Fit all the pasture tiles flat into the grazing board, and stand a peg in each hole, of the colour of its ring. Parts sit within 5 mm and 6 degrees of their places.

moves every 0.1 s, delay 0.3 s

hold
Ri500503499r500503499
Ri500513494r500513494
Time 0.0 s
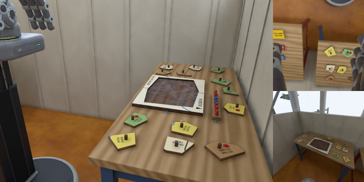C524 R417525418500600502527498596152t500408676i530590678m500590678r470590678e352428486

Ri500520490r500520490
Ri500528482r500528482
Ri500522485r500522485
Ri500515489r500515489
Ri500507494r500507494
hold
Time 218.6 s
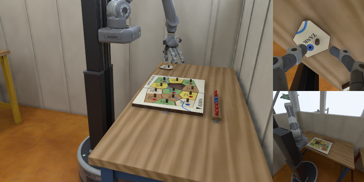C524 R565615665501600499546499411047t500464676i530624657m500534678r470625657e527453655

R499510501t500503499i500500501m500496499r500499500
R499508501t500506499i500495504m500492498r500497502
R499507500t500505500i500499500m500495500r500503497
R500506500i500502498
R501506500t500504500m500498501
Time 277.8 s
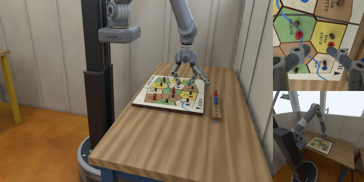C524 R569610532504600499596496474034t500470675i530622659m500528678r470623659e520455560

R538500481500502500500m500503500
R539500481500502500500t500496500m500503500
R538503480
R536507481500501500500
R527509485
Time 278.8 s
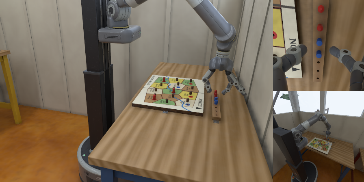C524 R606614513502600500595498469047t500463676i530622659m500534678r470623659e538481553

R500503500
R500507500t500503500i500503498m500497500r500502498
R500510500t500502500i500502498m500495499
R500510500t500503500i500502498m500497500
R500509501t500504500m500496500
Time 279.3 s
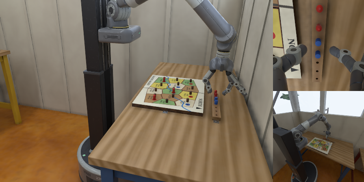C524 R606615513502600500595498469047t500463676i530622659m500534678r470623659e538482553

R500508501500501500500t500504500m500496500
R499508501t500504500m500495500
R500507500t500504500m500496500
R500506500t500504500
R500504501t500501500m500498500
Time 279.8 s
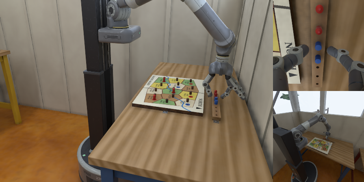C524 R606620513502600500595498468037t500468675i530624657m500528678r470622660e540485552

R500503501t500504499i500497503m500492498r500501499
R501502500t500501500i500500499m500498500r500503497
Rt500505499i500497503m500493498r500501499
Rt500500501i500501499m500504501r500505496
Rt500500501i500504496
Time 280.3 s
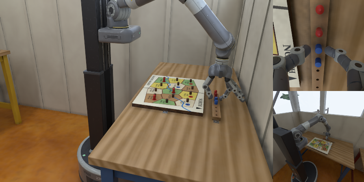C524 R606622513502600500595498469026t500472675i530624658m500522677r470621660e540487552

Ri500504496r500504497
Rt500503501m500497501
Rt500505500
Rt500505500
Rt500506500m500494500
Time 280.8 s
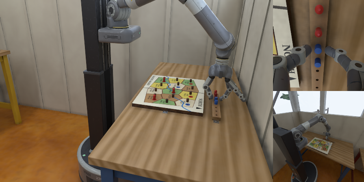C524 R607623513502600500595498469028t500473676i530622660m500524678r470625656e540487552

Rt500505500m500494500
Rt500505500m500494500
Rt500503500m500498500
Rt500504498i500503497m500493497r500499500
Rt500508496i500499501m500486494r500496503
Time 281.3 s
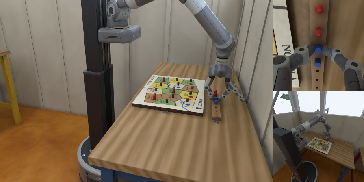C524 R607623513502600500595498469013t500480676i530621660m500517679r470624658e540487552

Rt500512495i500495504m500481492r500493506
Ri500493506m500482492r500493506
Ri500492506r500494504
Ri500493505r500495504
Ri500495503r500495503
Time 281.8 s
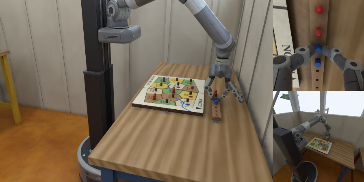C524 R607623513502600500595498469010t500481675i530618663m500515678r470616665e540487552

Ri500499501r500494504
hold
R499499500i500503498r500495503
R499497500
R500495500
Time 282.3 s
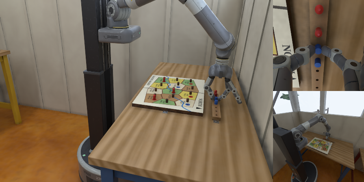C524 R607623513502600500595498469010t500482675i530605672m500515678r470607671e540487552

R500494500r500498501
R500492500
R500489500
R500483501r500498501
R497479503501499500500
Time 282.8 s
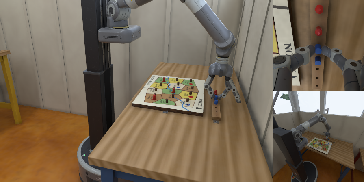C524 R607620513502600500595498469010t500482675i530605672m500515678r470603673e540486552

R489477513
R479480524500500500500
R472486530
R469494532500501500500r500498501
R470499532e486475511
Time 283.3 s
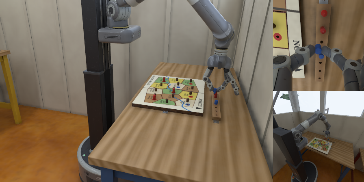C524 R603610517503600500595498469010t500482675i530605672m500515678r470601674e537477554

R471500534500501500500e488478511
R471500534e490479513
R472500534501501500500e492482514
R471501534e492483515
R470501534500501500500e492484516
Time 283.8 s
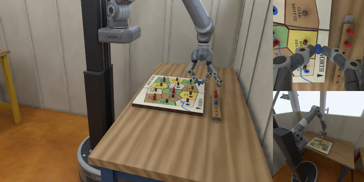C524 R587608535504600499595496468010t500482675i530605672m500515678r470599675e529461562

R471503534
R473507531
R479508523
R486506514
R493502507
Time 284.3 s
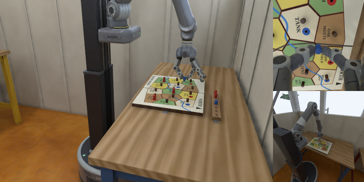C524 R570609554505600499594495466010t500482675i530605672m500515678r470599675e524451571

hold
R500500500
hold
hold
hold
R501503501499501500500
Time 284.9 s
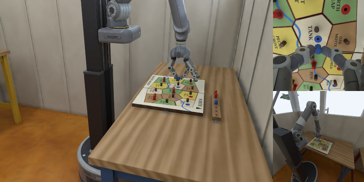C524 R565611560504600499594496467010t500482675i530605672m500515678r470599675e525449574

R501507501497501501500
R501510501
R500510501
R499510500
R500510500
R500509501
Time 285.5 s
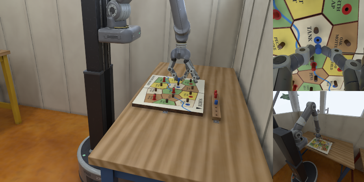C524 R566614560503600497594496466010t500482675i530605672m500515678r470599675e529451576

R501506500
R500504500
R500502500
R500501500
hold
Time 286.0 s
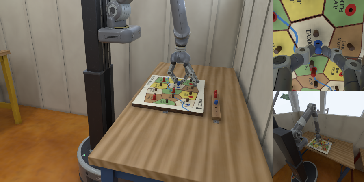C524 R566619560503600497594496466010t500482675i530605672m500515678r470599675e532455575

hold
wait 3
R499500500
R499501500
hold
R500501500
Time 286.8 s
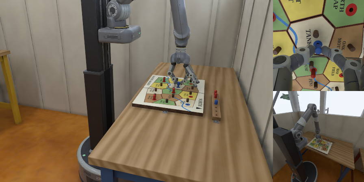C524 R566619560503600497594496466010t500482675i530605672m500515678r470599675e533455575

R500501500
R500502500
hold
R500501500
R500502500
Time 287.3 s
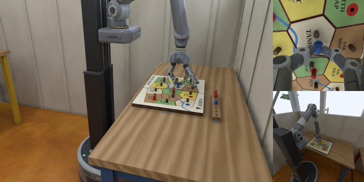C524 R565620560503600497594496466010t500482675i530605672m500515678r470599675e533456575

R500502500
R500502500
R500502500
R500502500
R500502500
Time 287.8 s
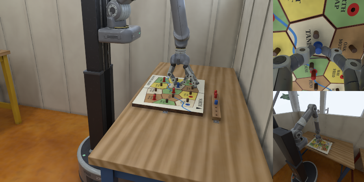C524 R565621560503600497594496466010t500482675i530605672m500515678r470599675e534456575

R500502500
hold
R500501500
R501501500
R501501500
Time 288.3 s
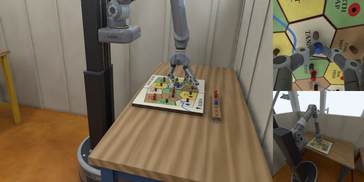C524 R565622560503600497594496466010t500482675i530606672m500515678r470599675e535457574

R500501501
hold
R500501500
R500502500
hold
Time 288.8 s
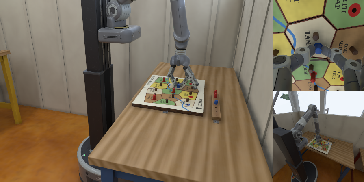C524 R565623560503600497594496466010t500482675i530606672m500515678r470599675e535458574

R500502500
hold
R500500500
hold
hold
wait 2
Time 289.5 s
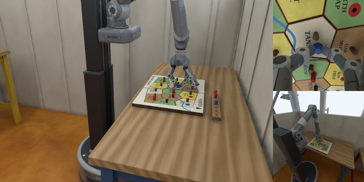C524 R565623560503600497594496466010t500482675i530606672m500515678r470599675e535458574

hold
Rt500508497i500502499m500487495
Rt500503499i500501500m500495498
Rt500499500m500501500
Rt500498500m500502500
Rt500497500m500503500
Rt500496500m500503500
hold
Rt500499500i500507495m500502500r500510494
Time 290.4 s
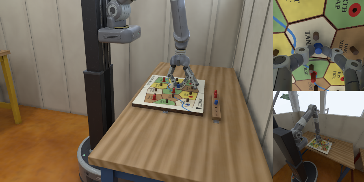C524 R565623560503600497594496466013t500480676i530606672m500517678r470599675e535458574

Rt500497500i500512492m500504500r500515491
R500499500t500497500i500510493m500505500r500516490
R500498500t500496500i500514489r500514490
R500497500t500495500m500505500r500509493
R500497500i500509492m500504500r500507494
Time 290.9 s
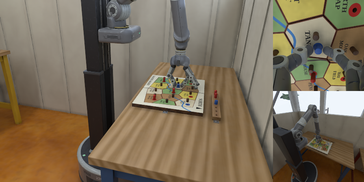C524 R565623560503600497594496466020t500477676i530608670m500521678r470607671e535458574

R500498500t500497500i500505496r500505495
Ri500505496r500504496
Ri500505496r500505496
Rr500503497
R500498500r500505496
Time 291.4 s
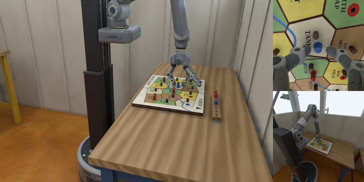C524 R566622560503600497594496466033t500471676i530620661m500527678r470621660e534457575

R500489499r500502498
R502480498
R513477491
R525479484501499501500t500498500m500502500
R536487478501498501500
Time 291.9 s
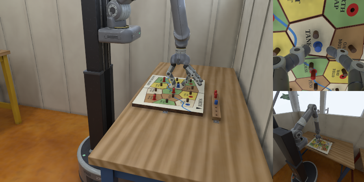C524 R566620560503600497594496466034t500470676i530625657m500528678r470624657e533456575

R541495476501497501500t500497500m500503500
R541498476501497500500
R541499476501497500500t500496500m500504500
R541500475501497500500m500503500
R541502475500497500500t500496500m500503500
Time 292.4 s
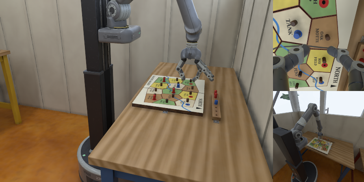C524 R580611551502600498595497469037t500469676i530625657m500529678r470625657e531456571

R540505477500497500500m500502500
R537507479
R528508483500499499500
R518507489500499499500
R508503495
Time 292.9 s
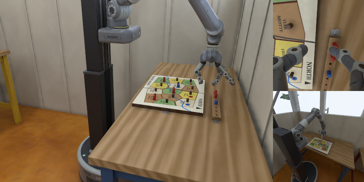C524 R603612538501600500597499474046t500464676i530625657m500534678r470625657e539470564

hold
hold
R500503499
R501507499t500503500m500497500
R503509499t500504499i500498501m500494499r500499501
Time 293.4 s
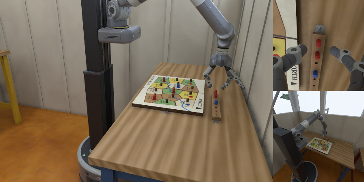C524 R612614533501600500597499475047t500463676i530625657m500534678r470625657e543478562

R503509500500499499500t500503500i500499500m500496500r500501500
R502509500t500501500
R501508499500500500500t500504500i500499501m500494499r500497502
R500507499t500503500i500501500m500497500r500499501
R500506500t500505500m500496500r500501499
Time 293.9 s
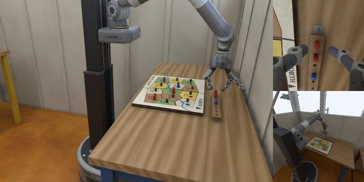C524 R613618532502600500597498476041t500466676i530623658m500530678r470625657e544481561

R499505500t500505500
R499504500t500502499i500499501m500496499r500502498
R499503500t500506498i500497503m500490497r500499501
R500502500t500501500i500500499m500498500r500502498
Rt500504500i500498501m500495499r500501499
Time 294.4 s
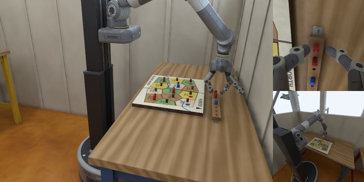C524 R613622532502600500597498476032t500471676i530625657m500526678r470622659e545484560

Rt500499501i500502498m500505502r500504497
Rt500499501i500503497r500504496
Ri500503497r500503497
Ri500505496
R499500501i500503497
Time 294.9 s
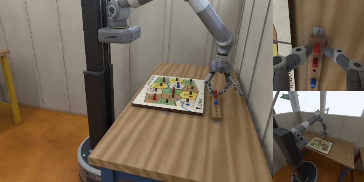C524 R613623532502600500597498476022t500474675i530619662m500520677r470622660e545484560

R498500502i500503497
R498500501i500505496
Ri500503497
hold
Ri500505496
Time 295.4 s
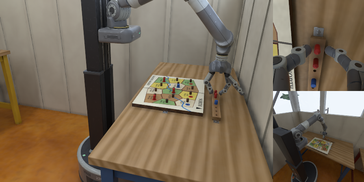C524 R613623532502600500597498476028t500473676i530619662m500524678r470624657e545484560

Rt500504500m500496500
Rt500505500m500495500
Rt500505500m500495500
Rt500505500m500495500
Rt500505500m500495500
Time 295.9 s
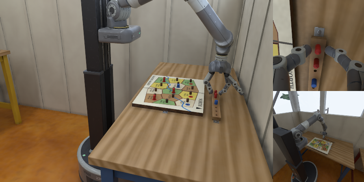C524 R612623532502600500597498476027t500473676i530621661m500524678r470624657e545484560

Rt500505500m500495500
Rt500505500m500495500
Rt500501500m500499500
Rt500504498i500501499m500493497r500498502
Rt500508497i500497502m500486494r500493506
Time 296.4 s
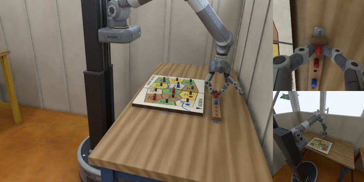C524 R612623532502600500597498476012t500481676i530623659m500516678r470624657e545484560

Rt500511495i500493506m500482491
Ri500491507m500483493r500492506
Rt500511496i500493505m500483493r500492506
Ri500494504r500492506
Ri500494504r500492505
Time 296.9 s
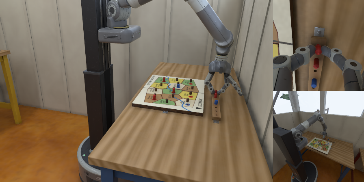C524 R612623532502600500597498476008t500482676i530617664m500514678r470620661e545484560

Ri500494504r500492505
R500498501i500494503r500492505
R500497501r500492505
R500495500i500497501r500492504
R500493500i500495503
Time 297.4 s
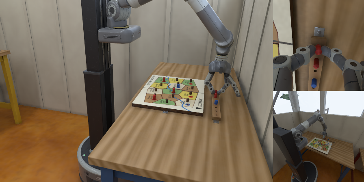C524 R612623532502600500597498476008t500483675i530607671m500514678r470608670e545484560

R500492500i500494503r500496502
R500490501r500496502
R499484501
R497479503i500497501
R491478513
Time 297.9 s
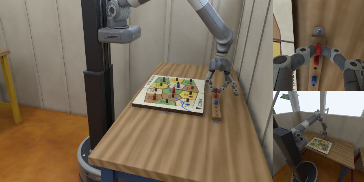C524 R612620532502600500597498476008t500483675i530600674m500514678r470598675e544481561

R486479523500500499500
R482485531
R480493534
R479498535500500500500
R479500536
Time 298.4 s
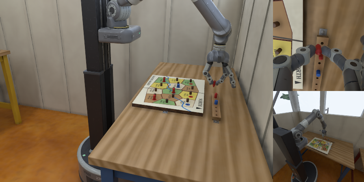C524 R609609538503600500597497476008t500483675i530595676m500514678r470595677e540470565

R478500537
R478500537500500500500
R479503536
R480506535501500500500
R485507526
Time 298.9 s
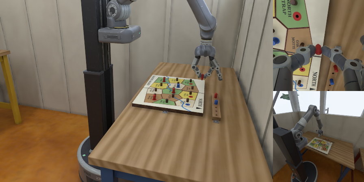C524 R597607558504600499597496476008t500483675i530595676m500514678r470595677e536458575

R491507516500500500500
R496504507
R499501502
hold
hold
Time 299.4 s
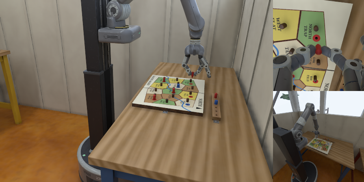C524 R588610574505600499597495476008t500483675i530594676m500514678r470595677e535454583

R500503500499500500500
R500507500497500500500
R500510500
R499511500
R499511499
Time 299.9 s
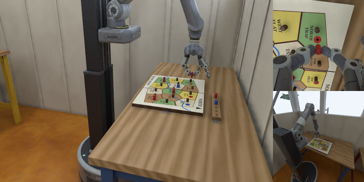C524 R588611574505600499597495476008t500483675i530595676m500514678r470595677e536454584

R500510499
R501509500
R501507500500500499500
R500504500
R499502499
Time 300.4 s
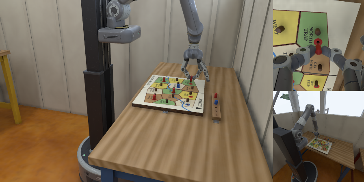C524 R587617574505600497597495476008t500483675i530594676m500514678r470595677e540458585

hold
hold
R500500500
hold
hold
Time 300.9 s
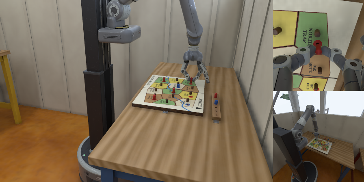C524 R588619574505600497597494476008t500483675i530595676m500514678r470595677e542459584

R499500501
R499501501
R499501500
R500502500
hold
R500501500
hold
